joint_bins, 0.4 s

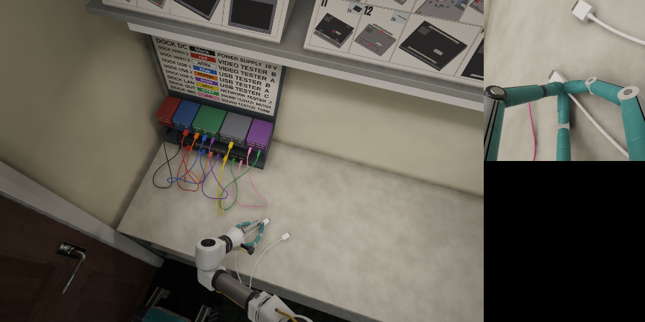R joints 62 47 -113 109 4 -86 -53, 595 -297 12, 66 -44 -61, -51 35 -79, 0, tips 0 -6 199, 6 2 198, -6 2 199. Torso joints 470. Base. Camera 300 -313 1097, 44 15 -88, 34 -94 1

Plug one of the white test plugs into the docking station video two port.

132 132 131 137 131 123 124 0 128 127 129 130 129 129 127 129 129 128 128 128 128
